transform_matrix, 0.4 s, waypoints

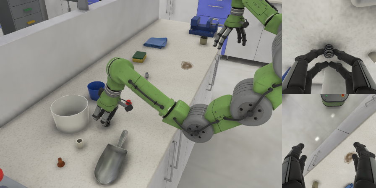R 666 -104 175, 0 0 -100, 0 100 0, 126, tips 18 -74 147, 18 74 147, -18 74 147, -18 -74 147. L 462 605 29, 24 25 -94, -72 69 0, 20, tips 18 17 147, 18 -19 146, -18 -8 142, -18 8 142. Camera -265 704 630, 78 -28 -56, -33 -94 1
right matrix: -1.000 0.000 -0.002 0.666 0.000 1.000 -0.001 -0.104 0.002 -0.001 -1.000 0.175; gripper: 0.126; thumb: 0.018 -0.074 0.147; index: 0.018 0.074 0.147; middle: -0.018 0.074 0.147; ring: -0.018 -0.074 0.147
left matrix: -0.648 -0.722 0.242 0.462 -0.677 0.691 0.251 0.605 -0.349 -0.001 -0.937 0.029; gripper: 0.020; thumb: 0.018 0.017 0.147; index: 0.018 -0.019 0.146; middle: -0.018 -0.008 0.142; ring: -0.018 0.008 0.142

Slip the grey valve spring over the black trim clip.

right matrix: -1.000 -0.001 -0.001 0.666 -0.001 1.000 0.000 -0.104 0.001 0.000 -1.000 0.175
left matrix: -0.648 -0.722 0.242 0.462 -0.678 0.691 0.251 0.605 -0.348 -0.001 -0.937 0.028; gripper: 0.027; thumb: 0.018 0.020 0.147; index: 0.018 -0.022 0.147; middle: -0.018 -0.011 0.142; ring: -0.018 0.011 0.142
